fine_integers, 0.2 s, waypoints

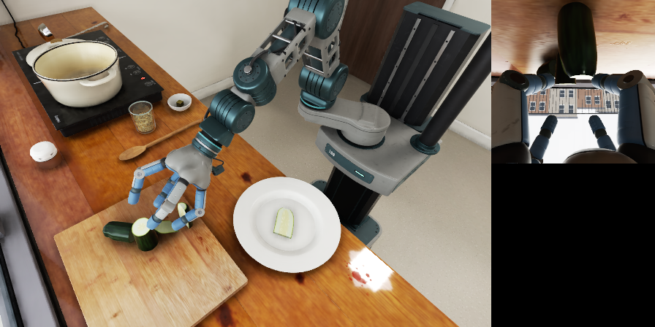R 744 -72 127, 80 4 -60, 39 73 56, 83, tips 0 -51 157, 51 0 157, 0 51 158, -51 0 158. Camera 820 282 646, -44 -49 -75, -77 64 4
74388,-7167,12676,8056,21073,4571,8345,0,-5108,15719,5124,0,15726,0,5137,15760,-5138,0,15764

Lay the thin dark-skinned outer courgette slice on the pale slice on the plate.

75192,-7140,9868,8053,21049,4573,8306,0,-5104,15723,5091,0,15721,0,5101,15755,-5139,0,15757
